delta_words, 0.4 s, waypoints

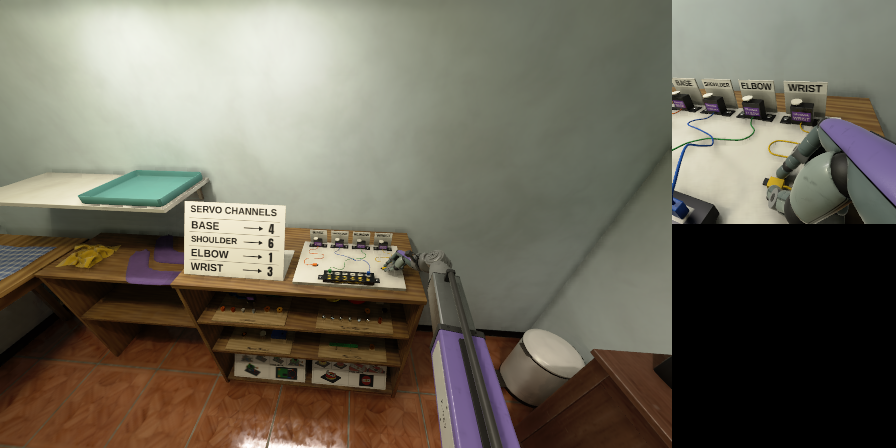R 209 674 707, -67 74 5, 8 0 100, 0, tips 16 36 122, 16 61 122, 7 34 81, -8 30 73, -17 31 65. Base. Camera 705, 0 55 84, 100 0 0

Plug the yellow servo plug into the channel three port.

R left 2 near 11t499504499i500497499m500500499r500500498l500500501 B500500500
